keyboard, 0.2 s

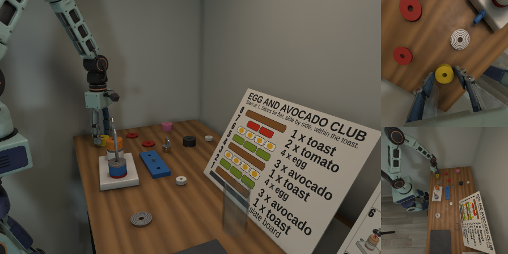R -344 418 1054, -1 100 -1, -24 -1 -97, 62. Base. Camera 452, 0 34 94, 100 -1 0

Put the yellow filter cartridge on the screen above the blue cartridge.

> x22
